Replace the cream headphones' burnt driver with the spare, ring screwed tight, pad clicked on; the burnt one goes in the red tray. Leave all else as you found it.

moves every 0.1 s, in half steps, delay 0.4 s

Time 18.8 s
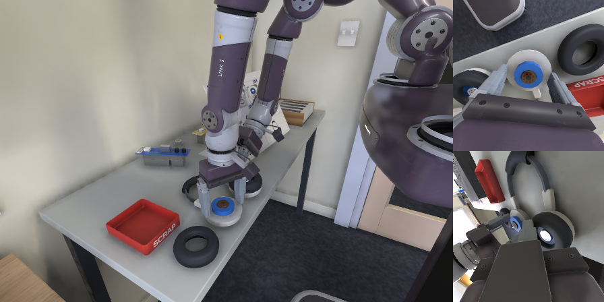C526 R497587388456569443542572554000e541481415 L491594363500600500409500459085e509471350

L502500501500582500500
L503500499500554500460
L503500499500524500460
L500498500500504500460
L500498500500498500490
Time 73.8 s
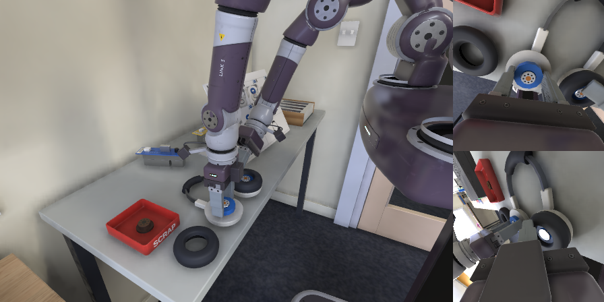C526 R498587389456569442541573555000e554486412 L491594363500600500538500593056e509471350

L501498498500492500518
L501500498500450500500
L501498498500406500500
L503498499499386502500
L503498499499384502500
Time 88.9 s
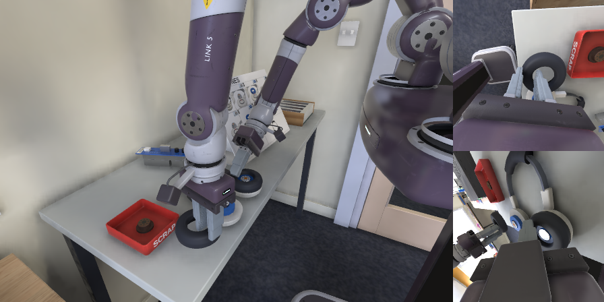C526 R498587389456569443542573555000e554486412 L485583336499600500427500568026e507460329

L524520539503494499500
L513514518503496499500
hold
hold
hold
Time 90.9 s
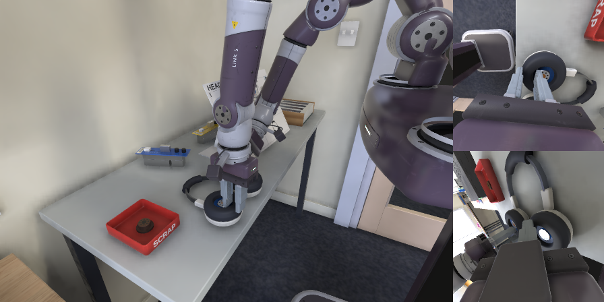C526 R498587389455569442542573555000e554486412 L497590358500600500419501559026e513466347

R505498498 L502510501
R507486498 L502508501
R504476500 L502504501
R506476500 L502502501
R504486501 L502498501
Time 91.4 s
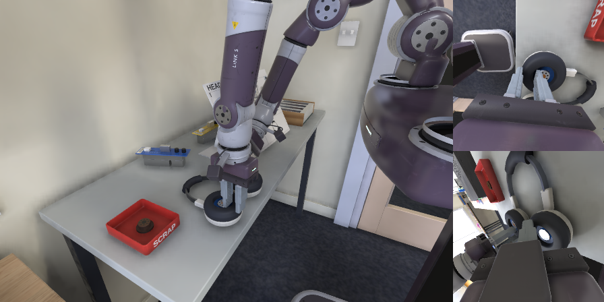C526 R498587389455569443541573555000e554486412 L497590358500600500419500559026e513466347

R502496501500500500500 L502496501
L500494500
R503498497 L500492500
L502492501
hold
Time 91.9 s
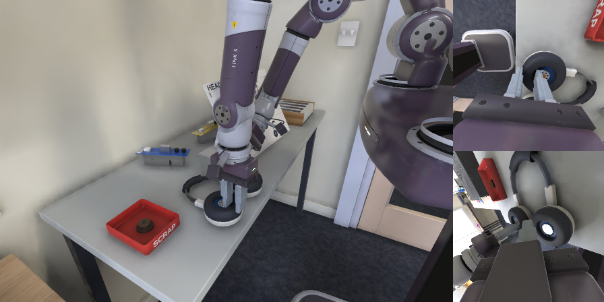C526 R499583389456569443542572555000e555482411 L497590359500600499419501559026e513466347

hold
hold
hold
hold
R501498498
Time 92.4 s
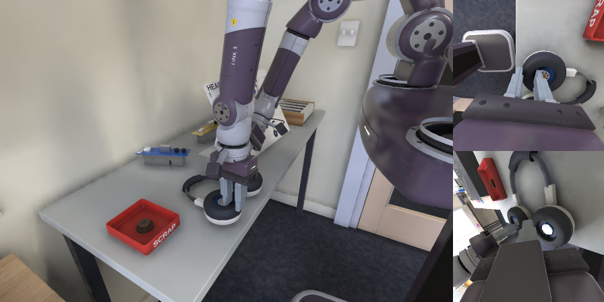C526 R499583389456569443542572555000e555482411 L497589359501600499419501559026e513465347

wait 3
R514490507508500495500 L503502499
R529478515517500489540 L503506499502500501520
R538472518521500484540
R542470520522500481540 L503498499
R544468520524500481540 L500480500
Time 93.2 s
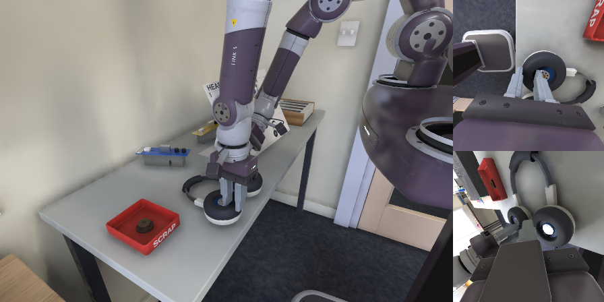C526 R498583389456569443542572555000e555482411 L497589359501600499419501559026e513465347

R544470520524498481540 L501458498499500502540
R540470519521498482525 L506442479500500500540
R532474516518500485500 L513436460498500499519
R519484507512500490500 L518444440
L521456431
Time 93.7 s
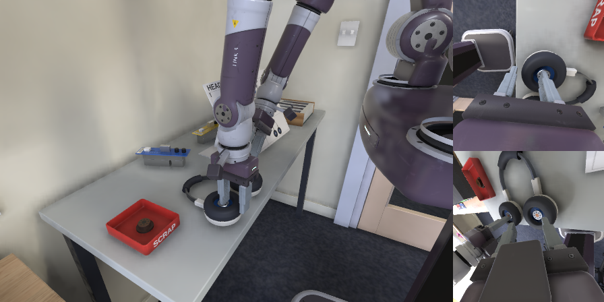C526 R507577393465583456551556565055e560467408 L497589359501600500419501559046e514464346

L520468439
R502498501 L514476456
L508488478
L505496491
hold
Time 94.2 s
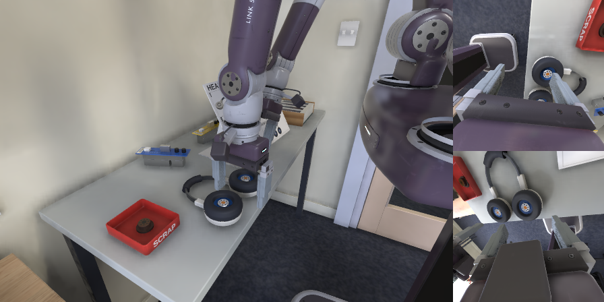C526 R515571398476592469556539573094e561457406 L500574349500600500419500559094e519450336

L503498499500500500500
hold
hold
hold
hold
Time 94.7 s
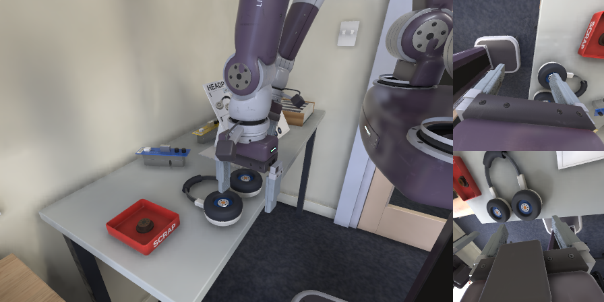C526 R515571398476592469556539573094e561457406 L502570341500600499419501559094e521447332

hold
hold
hold
hold
hold
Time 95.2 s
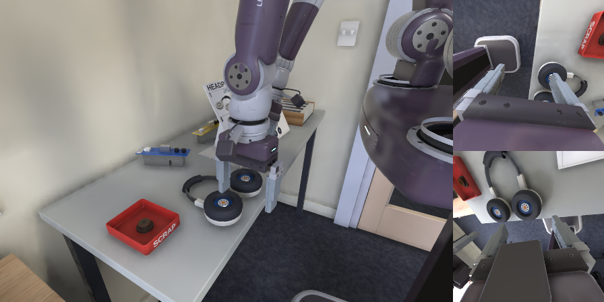C526 R515571398476592470556539573094e561457406 L502570341500600499419501559094e521447332

hold
hold
hold
hold
hold
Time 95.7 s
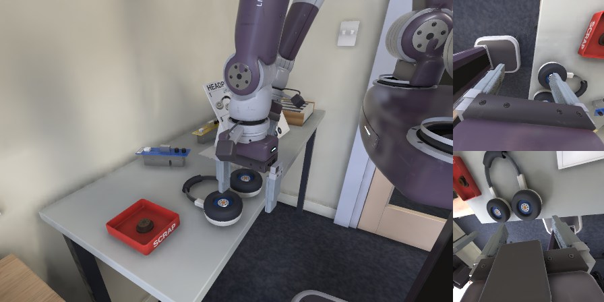C526 R515571398476592470556539573094e561457406 L502570341500600499419501559094e521447332

done
